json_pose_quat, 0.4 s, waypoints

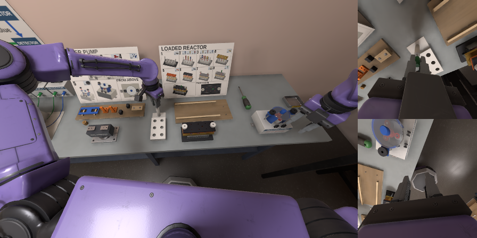R 381 -427 208, 0 1 -100, -77 -64 -1, 38. L 507 159 116, 0 0 -100, -59 -81 0, 13. Base. Head 5 59. Camera 119 6 620, 52 5 -85, 9 -100 0
{"right": {"position": [0.381, -0.427, 0.208], "rotation": [0.004, -0.906, 0.422, 0.001], "gripper": 0.038}, "left": {"position": [0.507, 0.159, 0.116], "rotation": [0.001, 0.951, -0.309, 0.001], "gripper": 0.013}, "base": [0.000, 0.000, 0.000], "head": [0.088, 1.023]}

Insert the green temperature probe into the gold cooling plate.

{"right": {"position": [0.380, -0.427, 0.209]}, "left": {"position": [0.505, 0.153, 0.192], "rotation": [0.002, 0.947, -0.321, -0.002], "gripper": 0.009}}
